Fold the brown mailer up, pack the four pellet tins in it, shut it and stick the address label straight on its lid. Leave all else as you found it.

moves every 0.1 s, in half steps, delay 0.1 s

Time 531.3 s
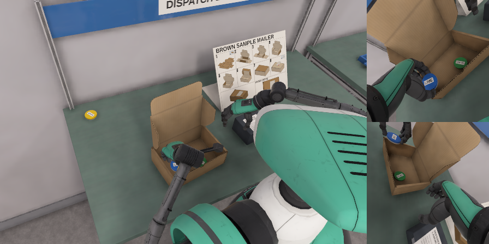C548 R564707437498600499403498523064t515507624i521586626m504586625r487587622l472589609e664661398 L512709389500600499536499407046t515484624i522423625m504422625r487430622l472427609e488707304

R465504555501510498500t500499500r500501500 L537502541500494500500
R464504552503510499500 L537502541500494500500e517494548
R468502548503510499500 L535500536502494501500e507488546
R480500529 L522498522
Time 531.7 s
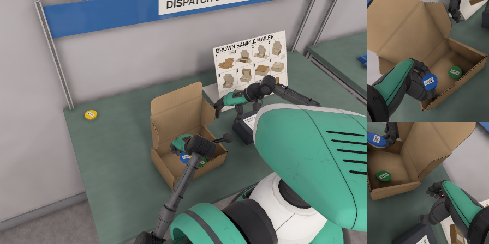C548 R557708448499600499405499530065t515507624i521586626m504587625r487588622l472589609e654673402 L520709398500600499540499408046t515483624i522423625m504422625r487430622l472427609e492706314

R494498510
hold
hold
L501500498
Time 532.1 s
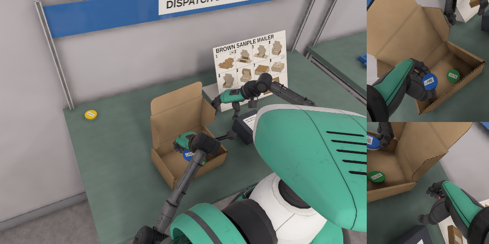C548 R556708450499600500405499531065t515507624i521586626m504587625r487588622l472589609e652674403 L521709399500600500540500409046t515483624i522423625m504422625r487430622l472427609e492706315

hold
hold
L500500500
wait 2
R487502521500506500500i500501500 L516500515498498499500e496488520
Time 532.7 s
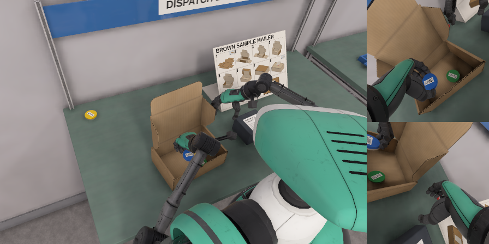C548 R556708450499600500405499531065t515507624i521586626m504587625r487588622l472589609e652674403 L521709399500600500540500408046t515483624i522423625m504422625r487430622l472427609e492706315

R474504543500510500500t500499500m500501500r500501500l500501500 L530502532498496499500e499480540
R462506556499510502500 L531504541500494500500
R457512558500508500500i500501500 L521508539500492500500
R455510558502506501500t500499500 L517506537501492498500
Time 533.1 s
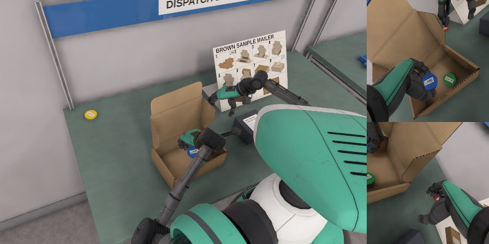C548 R551709458498600499407499537066t515506624i521587626m504588625r487588622l472589609e642678407 L526710405500600499543499410046t515483624i522423625m504422625r487430622l472427609e494703322

R456508556502506501500i500501500m500501500r500501500l500502499 L518506535503492499500
R458508556502508501500t500499500 L519506533502492501500
R457510558502508501500t500499500i500501500m500501500r500501500 L518508535500494500500
R455510559502508501500t500499500 L517508537500494500500e516486530
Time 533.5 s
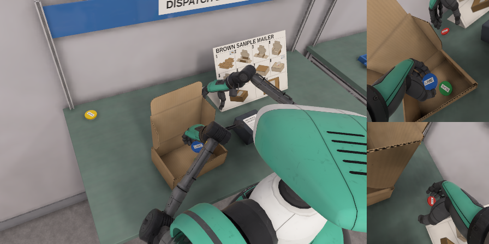C548 R542711470498600499409499541068t515505624i521588626m504588625r487589622l473588609e628680412 L529712412500600499549499413046t515483624i522423625m504422625r487430622l472427609e499701328

R458512556502510501500t500498500i500502500m500502500r500501500l499504499 L518510535500494500500e508482529
R468512548502516501500 L513514527502494501500
R479512537502524501500t500498500r500502500l499505498 L507518520500494500500e496486516
R484512530502528501500 L507522516501494498500e488484514
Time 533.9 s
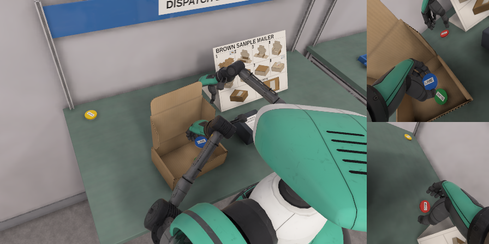C548 R535714481498600499413499549071t515504624i521590626m504590625r487590622l472591609e616679414 L533715419500600499552499415046t515483624i522423625m504422625r487430622l472427609e500698333

R485514531502530501500i500501500m500501500 L506522517e485482516
R485516531503530499500t500499500l500503499 L504524517500496500500
R485516531503530499500 L504524517500494500500e496488511
R493518523502532501500 L504530510e488488508
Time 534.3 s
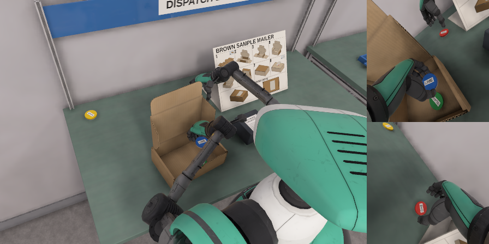C548 R532717488499600500425499566073t515503624i521591626m504591625r487591622l473591609e610678414 L534720422501600499555499417046t515483624i522423625m504422625r487430622l472427609e499695336

R502520516500534500500 L501536503
R509522510500534500500 L499540497
R508520507502532501500 L499538497
R505518504502522501500 L498530499
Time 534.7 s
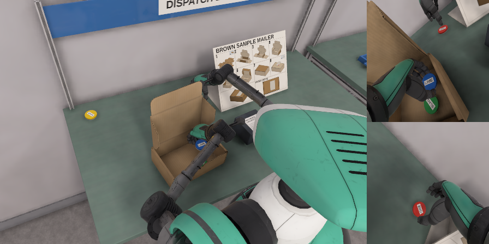C548 R532722491498600500443499582073t515502624i521591626m504591625r487591622l473593608e609680413 L534727423501600499556499417046t515483624i522423625m504422625r487430622l472427609e498696335

R504514501500514500500 L500522500
R504512501501510498500 L501516498
R504510500501508498500 L501516498
R504510500500508500500 L500514500
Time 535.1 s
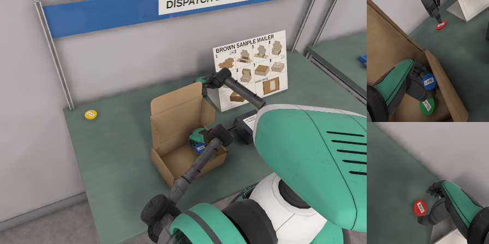C548 R533725492499600501452498588073t515502624i521591626m504591625r487591622l473593608e608681413 L534732423501600499556499417046t515483624i522423625m504422625r487430622l472427609e498697333

R504510501500508500500 L500514500t500482497i499511498m501507499
L502508501
hold
hold
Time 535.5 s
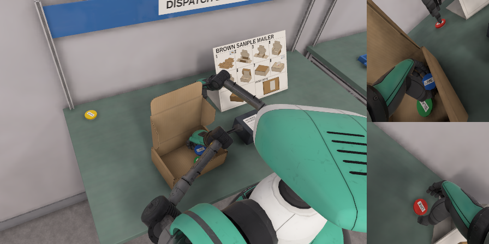C548 R533726492499600501456498590073t515502624i521591626m504591625r487591622l473593608e608682412 L534734423501600499556499417046t515484624i521423625m504423625r487430622l472427609e498697333

R503516499 Lt501491499i499505499m500503499
R503532499 Lt501500500i501500500m500501500
R503538499 L501500498t500501500i500499500m500499500r500499500l500499500
R500532500 Lt500501500i500498500m500498500r500498500l500498500
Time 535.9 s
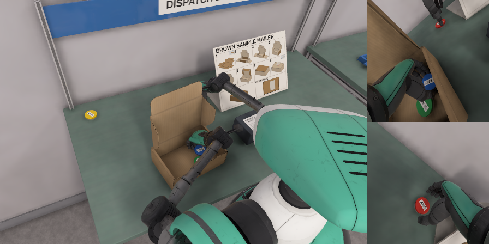C548 R534731492499600501456499590073t515502624i521591626m504591625r487591622l473593608e608683411 L534734423501600499556499417049t515486624i522422625m504422625r487430622l472427609e498697333

R499524502 Lt500501500i500498500m500497500r500497500l500497500
R500516500t500503500i500499500m500497500r500498500l500497501 L500500500t500502500i500497500m500497500r500496500l500496500
R500506500t500509500i500493500m500492500r500492500l500492502 L500498500t500507500i500493500m500493500r500490500l500491500
Rt500512500i500490500m500488500r500489500l500489501 L500496500t500505500i499492500m500492500r500488500l500490500
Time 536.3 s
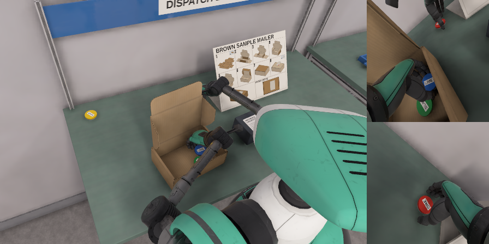C548 R534735492499600501456498590070t515503624i521589626m504588625r487589622l473590609e607684411 L534734423501600499556499417055t515488624i522419625m504418625r487424622l472422609e498697333

R500504500t500513500i500490500m500488500r500489500l500487500 L499488502t500503500i499496500m500496500
Rt500512500i500490500m500494500r500494500 L501478503i499500500m501500500l501496500
Ri500495500m500495500r500495500 L502468501i500502500m500502500e494488510
Rt500504500i500495500m500497500r500496500 L500460500
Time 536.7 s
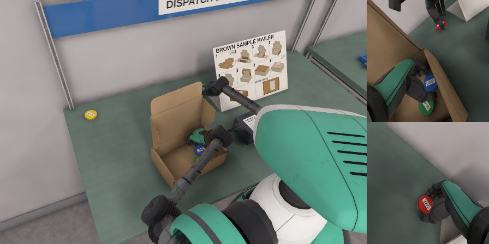C548 R534735492499600501456499590049t515513624i521577626m504578625r487578622l473577609e607684411 L534730423501600499556499417061t515491624i521415625m504415625r487415622l473413609e498696334

R502504501500500500500t501504500m500499500r500493500l500497500 L497450501
Rt501515498i499491498m500497499 L498442499
Rt502526495i499486497m500494498 L495436485500504500500
Rt502529494i499485497m501493498 L493436469500508500500
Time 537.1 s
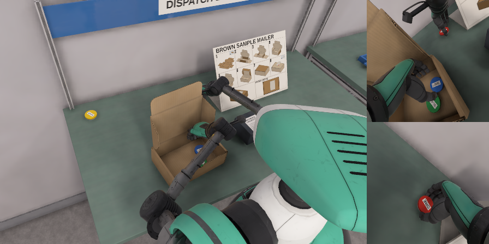C548 R534735492499600500456499590046t515515624i521576625m504576625r487572622l473574609e607684411 L534718422501600500555499417061t515491624i521416625m504415625r487415622l473413609e496694336

R500502500t502529494i499484497m501491499r500499500l500498500 L483448457499512502500
Rt502526494r500497500l500497500 L480462453499514502500
Rt502524495i499485497m500492498 L485480468
Rt502521496i500487498
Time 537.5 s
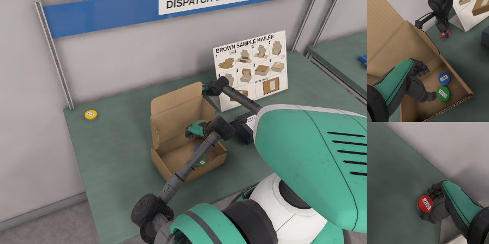C548 R534735492499600501456499590045t515516624i521576625m504576626r487569622l473572609e607684411 L530710414500600500549500413061t515491624i521416625m504415625r487415622l473413609e490694332

Rt501518497i500488498m500493498
Rt501516497i500489498
Rt501515498m501494499 L500500500
Ri499490498
Rt500515498
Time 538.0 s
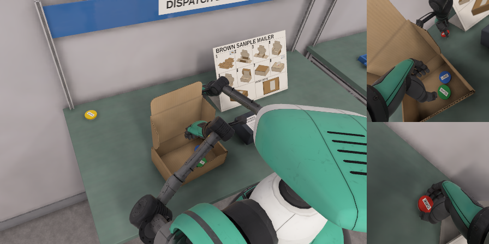C548 R534735492499600501456499590046t515515624i522576625m504576625r487569622l473572609e607684411 L530710414500600500549500413061t515491624i521416625m504415625r487415622l473413609e490694332

L500498500
Rt501515498
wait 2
R502494501 L492498488500504500500
R502486501 L486496475500508500500
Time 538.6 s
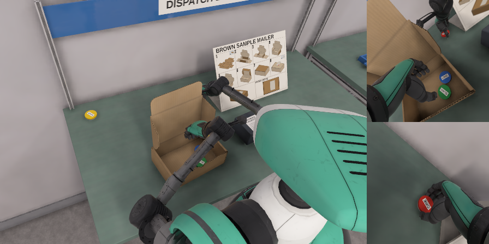C548 R534735492499600501456499590046t515515624i521576625m504576625r487569622l473572609e607684411 L530710413500600499548500412061t515491624i521416625m504415625r487415622l473413609e490694332

R500478500 L483496467500508500500e470502473
R498476499 L483496467500508500500
R500476500 L482496469500508500500
R501478498 L482496469500508500500
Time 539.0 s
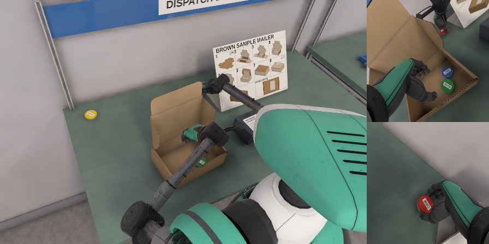C548 R534730492499600501456499590046t515515624i521576625m504576625r487569622l473572609e607683412 L526709406500600500543500410061t515491624i521416625m504415625r487415622l473413609e484695326

R498480499500496500500 L478498468498506499500
R496480499500492500500 L474498464498506499500
R496480499500490500500 L470498462500506500500
R495480496500490500500 L470498462500508500500
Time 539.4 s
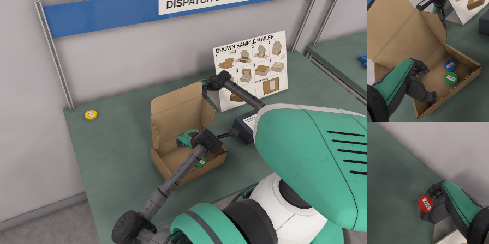C548 R533726492499600501452499588046t515515624i521576625m504576625r487569622l473572609e608682412 L521708399500600500538500408061t515491624i521416625m504415625r487415622l473413609e478695318

R494480498500490500500 L472498463500508500500
R496482499500490500500 L474498464500506500500
R497482497500486500500 L470498462498504499500
R496482494499480502500 L467498465498504499500
